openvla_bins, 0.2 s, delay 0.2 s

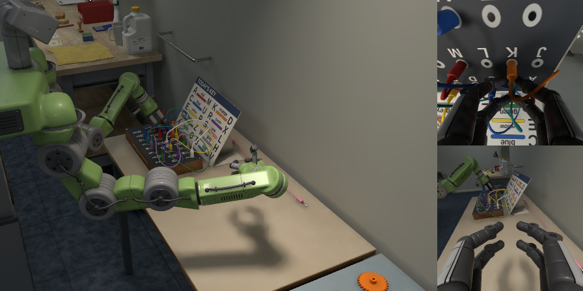R 79 71 1604, -27 -13 95, 96 -13 25, 21, tips 19 -18 147, 18 19 147, -18 18 147, -18 -19 147. L -253 -98 2154, 45 65 61, -42 -45 79, 13, tips 18 15 147, 18 -15 146, -18 -5 146, -18 13 146. Base. Camera 1051, 1 -87 -49

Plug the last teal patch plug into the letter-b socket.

128 128 128 128 128 128 42 128 128 128 128 128 128 128 128 128 128 128 128 128 128 128 128 128 128 27 128 128 128 128 128 128 128 128 128 128 128 128 128 128 128
